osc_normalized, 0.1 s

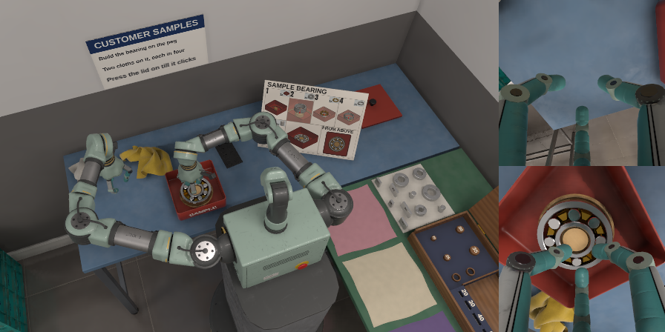R 420 171 91, 1 0 -100, -35 94 -1, 28, tips 0 -22 147, 20 11 147, -19 11 146. L 485 438 166, 0 0 -100, 12 -99 0, 45, tips 0 30 147, 27 -15 146, -26 -15 147. Base. Camera -448 269 1560, 50 -19 -84, -35 -94 1

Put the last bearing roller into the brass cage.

[0.090, -0.073, -0.002, 0.000, 0.000, 0.000, 0.60, 0.000, 0.000, 0.000, 0.000, 0.000, 0.000, 0.000, 0.000, 0.000, 0.002, -0.002, 0.000, 0.000, 0.000, 0.000, 0.38, 0.000, 0.000, 0.000, 0.000, 0.000, 0.000, 0.000, 0.000, 0.000, 0.000, 0.000, 0.000]
